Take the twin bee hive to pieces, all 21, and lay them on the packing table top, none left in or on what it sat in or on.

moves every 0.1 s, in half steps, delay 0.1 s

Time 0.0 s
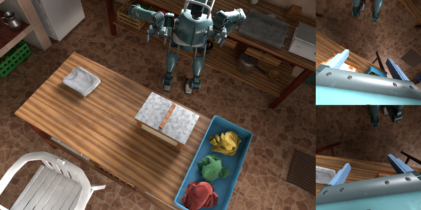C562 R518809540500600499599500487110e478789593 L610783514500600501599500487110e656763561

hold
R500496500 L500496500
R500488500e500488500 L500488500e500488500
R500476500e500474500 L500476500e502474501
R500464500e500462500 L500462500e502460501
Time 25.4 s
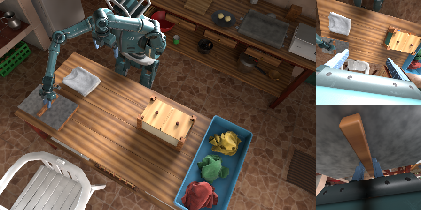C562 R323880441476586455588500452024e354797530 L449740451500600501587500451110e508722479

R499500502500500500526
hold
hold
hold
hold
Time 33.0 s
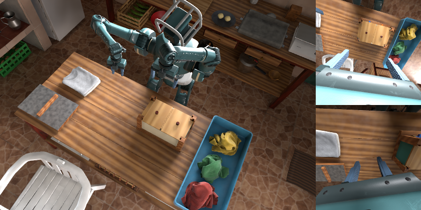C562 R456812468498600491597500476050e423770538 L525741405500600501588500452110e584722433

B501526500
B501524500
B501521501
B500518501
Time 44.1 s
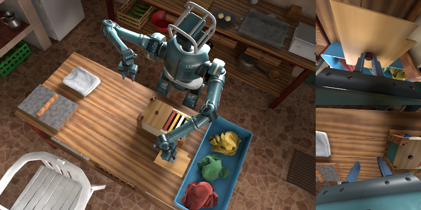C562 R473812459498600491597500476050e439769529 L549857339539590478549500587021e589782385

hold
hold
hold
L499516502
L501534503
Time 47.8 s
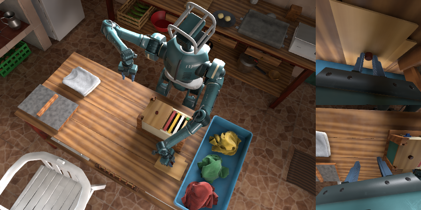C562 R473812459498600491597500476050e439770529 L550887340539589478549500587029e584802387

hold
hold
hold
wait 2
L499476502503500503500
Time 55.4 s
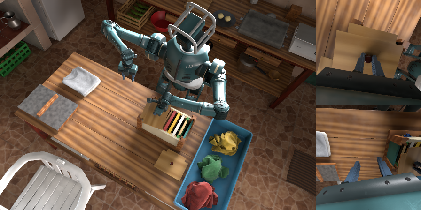C562 R473812459498600491597500476050e439770529 L518836411475596509533499594021e602771384

L482494452500464500500
L482494452498464499500
L481494454498466499500
L483492455500466500500
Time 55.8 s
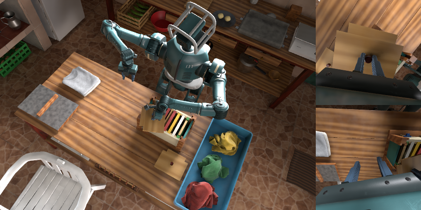C562 R473812459498600491597500476050e439770529 L514835401473596502508500600021e601770384

L485494456500466500500e487490506
L485498456499464502500
L486500458499464502500
L490502460500464500500
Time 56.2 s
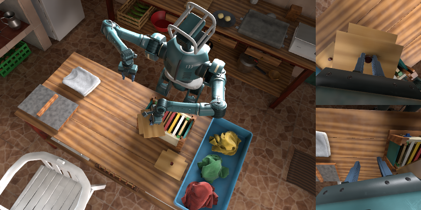C562 R473812459498600491597500476050e439770529 L510834391473596495483500598021e598768385

L490502460498466499500
L490502460498466499500
L491502462500466500500
L490502464500464500500
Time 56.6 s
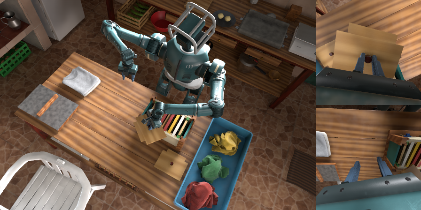C562 R473812459498600491597500476050e439770529 L508834382476596488456500590021e594768386

L488502463500464500500
L488502463500466500500
L489504462500466500500
L489504462500464500500
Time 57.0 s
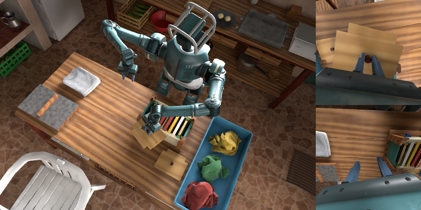C562 R473812459498600491597500476050e439770529 L505835375479596483437500577021e590768387

L491502462499464502500
L491506467497466501500
L492522469498470499500
L493542478500476500500
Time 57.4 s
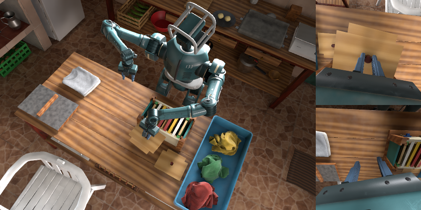C562 R473812459498600491597500476050e439770529 L503836367485596477418500557021e584770389

L499560487500486500500e483524500
L501570496
L502578501
L500582504
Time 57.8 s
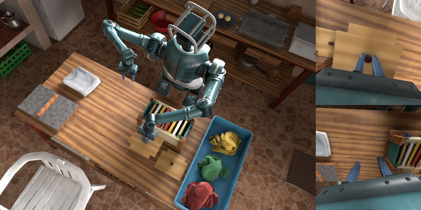C562 R473812459498600491597500476050e439769529 L503847364487596476413500549021e581775389

L502582505
L504580506
L504578506
L501576503
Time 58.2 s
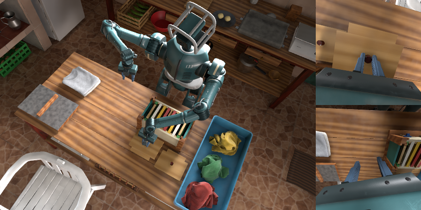C562 R473812459498600491597500476050e439770529 L503867365487596476413500549021e579786388

L501570503
L502560501
L502548501
L503538499
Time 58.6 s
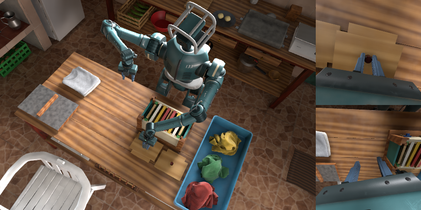C562 R473812459498600491597500476050e439770529 L504879366487596476413500549021e577793389

L502522501
hold
hold
hold
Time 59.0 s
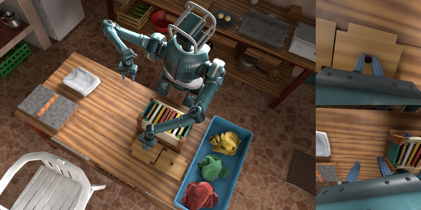C562 R473812459498600491597500476050e439769529 L504885366487596476413500549021e576796390

hold
L500502500
L500506500
L499510502
L499510502
L500508500
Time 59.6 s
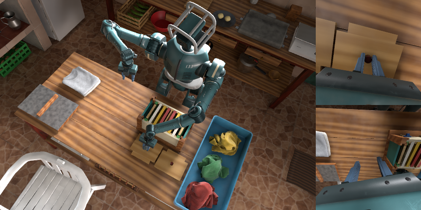C562 R473812459498600491597500476050e439769529 L504886366487596476413500549021e576797390

L500508500
L500508500
L500510500500498500500
L500500500500500500500
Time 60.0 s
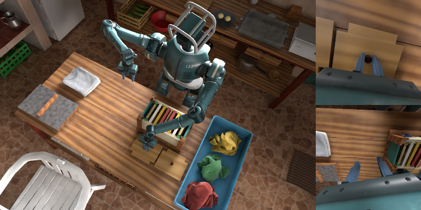C562 R473812459498600491597500476050e439769529 L504887366487596476413500549021e576798390

hold
hold
hold
hold
hold
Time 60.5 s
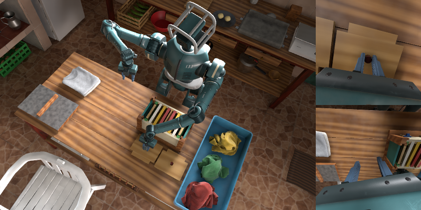C562 R473812459498600491597500476050e439770529 L504887366487596476413500549021e576798390

L500500500500498500515
hold
hold
hold
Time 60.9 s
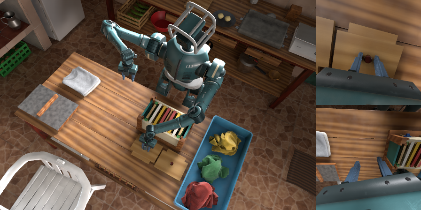C562 R473812459498600491597500476050e439770529 L504887366487596476413500549036e576798390

hold
hold
L502476501
L503450499503500499500
L503424499505500498500
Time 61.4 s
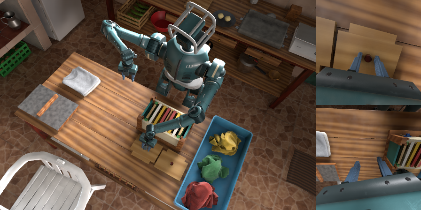C562 R473812459498600491597500476050e439770529 L504884366487596476413500549036e576797390

L503416499
L502408501503500497500
L503408503505500498500
L506406502505500498500
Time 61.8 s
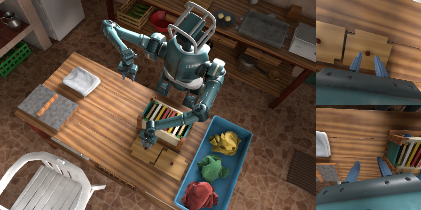C562 R473812459498600491597500476050e439770529 L504866366489597479413500549036e580787388

L507404503505500498500
L508404501505500498500
L512408502505500498500
L531418510506500496500
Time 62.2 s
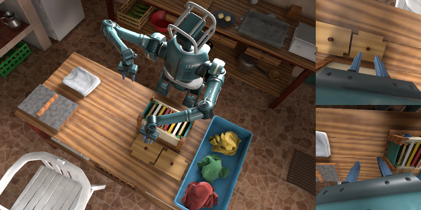C562 R473812459498600491597500476050e439770529 L506846367490598483413499549036e583777387

L553432518506500496500
L569454526508500497500e565458493
L579472534508500495500
L586486539508500495500
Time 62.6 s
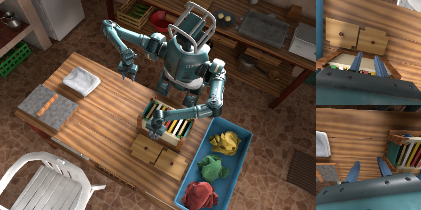C562 R473812459498600491597500476050e439770529 L517834371492599487413499549036e593768386

L589490541508500495500
L592492539508500495500
L590494539508500495500
L588494540508500495500
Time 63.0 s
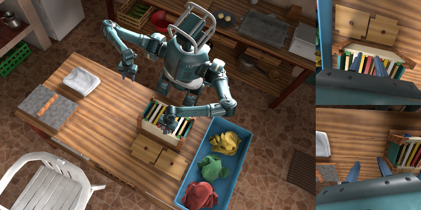C562 R473812459498600491597500476050e439770529 L536831379495600492413500549036e610764385

L589494541508500495500
L580492537508500497500
L566494534506500496500
L551496528506500496500
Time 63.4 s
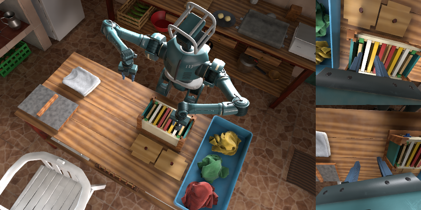C562 R473812459498600491597500476050e439770529 L553829387498600497413499549036e627764387

L541498522
L525500512
hold
hold
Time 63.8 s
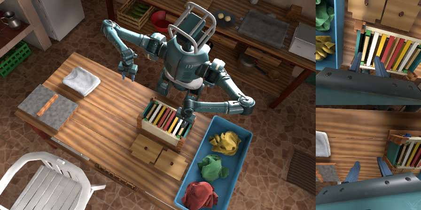C562 R473812459498600491597500476050e439770529 L561829390499600499413500549036e635764388

hold
hold
L504512501500500500497
L507524503500500500492e503504499
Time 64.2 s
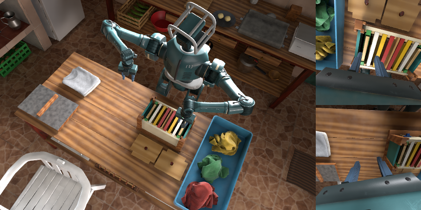C562 R473812459498600491597500476050e439770529 L560829390499600499413500549035e635764388

L511538504
L512544507500500500494
L517550506
L516548504
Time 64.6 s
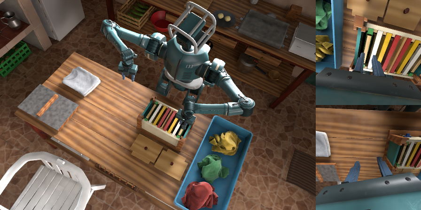C562 R473812459498600491597500476050e439769529 L563837392499600499413500549022e636767388

L512544502
L506538502
L501532503
L499526502
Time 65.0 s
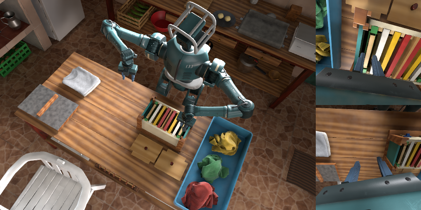C562 R473812459498600491597500476050e439769529 L565846392499600499413500549022e637771387

hold
L500504500
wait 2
L500502500
L501506498503500499500
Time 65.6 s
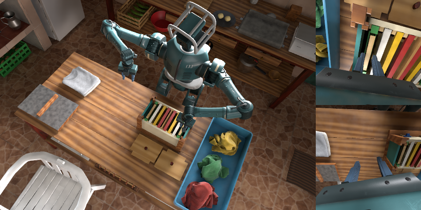C562 R473812459498600491597500476050e439769529 L565849392499600499413500549022e637773386

L501510498
L503512499e498498499
L503512499
L500512500
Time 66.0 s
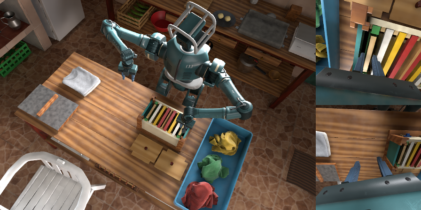C562 R473812459498600491597500476050e439769529 L565851392500600500413500549022e636773386

L500512500
L500512500
L500512500
L500512500
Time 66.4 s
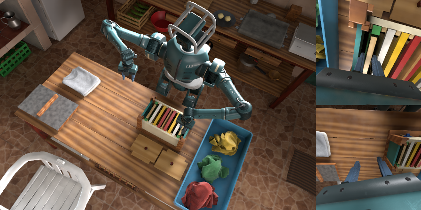C562 R473812459498600491597500476050e439769529 L565853392500600500413500549022e636774386

L500510500
L500506500
hold
hold
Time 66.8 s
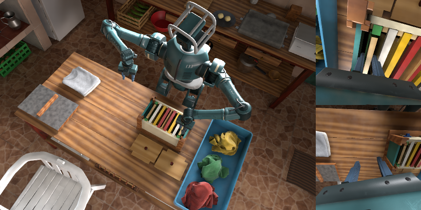C562 R473812459498600491597500476050e439769529 L565855392500600500413500549022e635774385

L500500500500498500478
hold
hold
hold
hold
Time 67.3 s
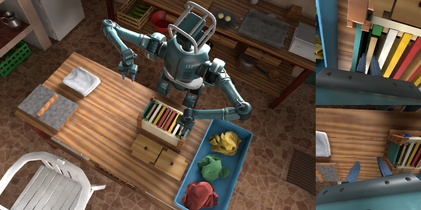C562 R473812459498600491597500476050e439769529 L565855392500600500413500548013e635775385

hold
L500496500
L500492500
L498488499
L498488499
L500490500
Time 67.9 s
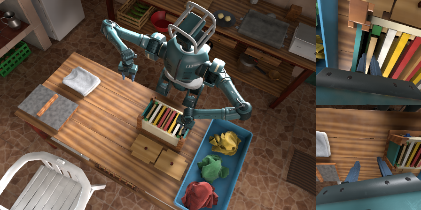C562 R473812459498600491597500476050e439769529 L565853392500600500412500548013e636774386

L500492500
hold
L500498500
hold
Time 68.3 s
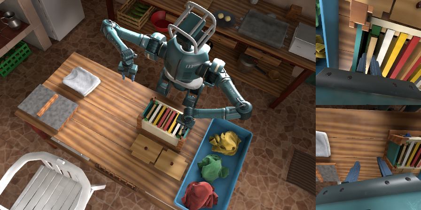C562 R473812459498600491597500476050e439769529 L565852392500600500413500548013e636773386

hold
L500486500
L500470500
L499458502
L499452502
L502448501
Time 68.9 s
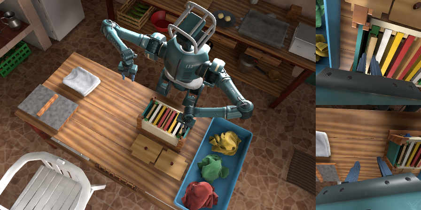C562 R473812459498600491597500476050e439769529 L565847392500600500413500548013e637772387

L500446500
L500446500e506474511
L500444500
L501444498
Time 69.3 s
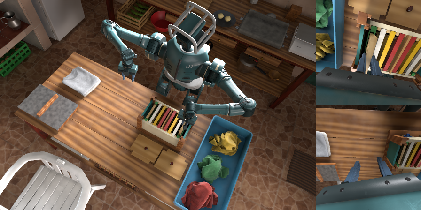C562 R473812459498600491597500476050e439769529 L565836392500600500412500548013e639767389

L499446497
L499454497
L500460500
L500468500
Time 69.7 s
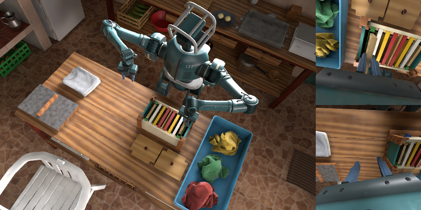C562 R473812459498600491597500476050e439770529 L565825392500600500412500548013e640763390

L500474500
L500486500
hold
L500500500
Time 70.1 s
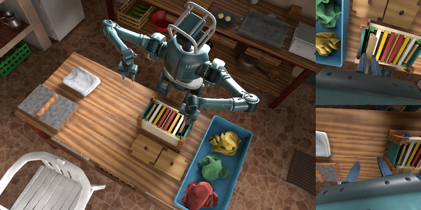C562 R473812459498600491597500476050e439770529 L565819392500600500413500548013e640762391

hold
L501500498498502499500
L497500486496510500500
L494498472493518502500
L489498457493524502500e493498497
L486498447491530501500
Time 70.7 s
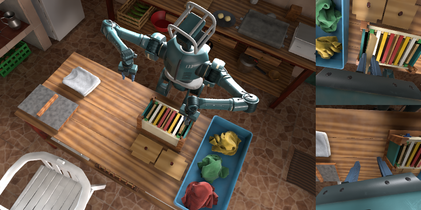C562 R473812459498600491597500476050e439770529 L564819389499600498416501554013e639762391

L485496445489532502500
L486498447487532501500
L486494447487532501500
L485494445489534502500
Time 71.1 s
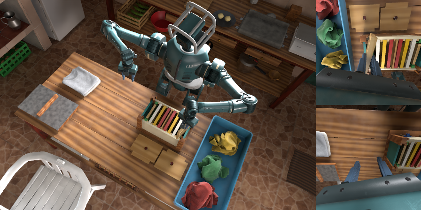C562 R473812459498600491597500476050e439769529 L561819378497600491430505571013e637762390

L483496444489534502500
L484498442487534501500
L483496444486532503500
L482498446489532502500e493502497
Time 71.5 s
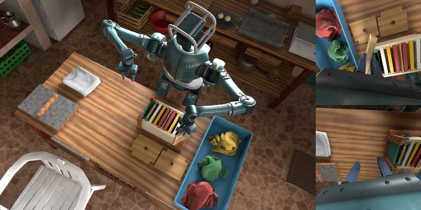C562 R473812459498600491597500476050e439769529 L557818365492598482452512587013e635764388

L483502444487532501500
L486506441485532501500
L486516437483532500500
L483526433482530497500
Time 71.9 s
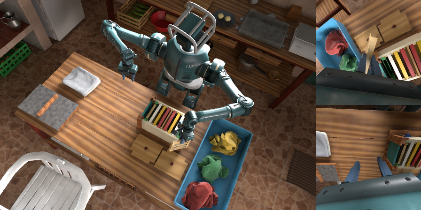C562 R473812459498600491597500476050e439770529 L554819353486596476473520594013e633766387

L481534431480528497500
L482538429478528496500
L482540429478528496500
L481542431478528496500
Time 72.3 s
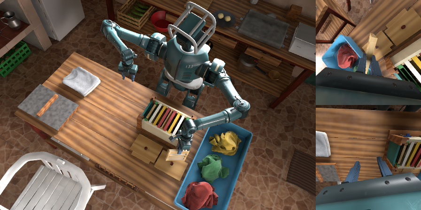C562 R473812459498600491597500476050e439770529 L551825340484593467491532594013e629769385

L483542432478526496500e478520491
L484540430478526496500
L484536430478528496500
L482536429478528496500
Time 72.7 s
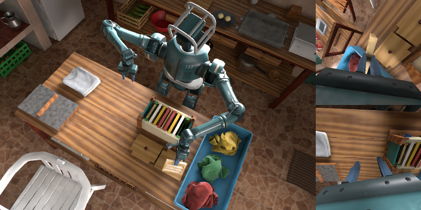C562 R473812459498600491597500476050e439770529 L547834323478587455513548587013e623776383

L481536431478528496500
L480538435478526496500
L479550436480524497500
L480564441482522497500
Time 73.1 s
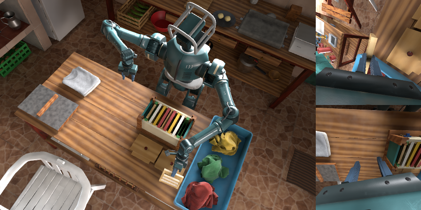C562 R473812459498600491597500476050e439770529 L543841311472581449529558576013e619781381

L483578455487514499500
L487586472494508500500
L489586483
L492578488
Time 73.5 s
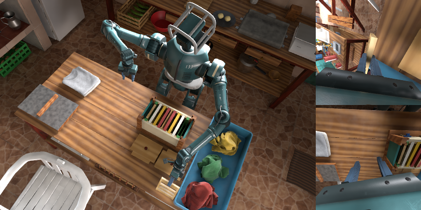C562 R473812459498600491597500476050e439770529 L539856301468577445538564567013e610792381

L492562493
L495546496
L497524497
hold
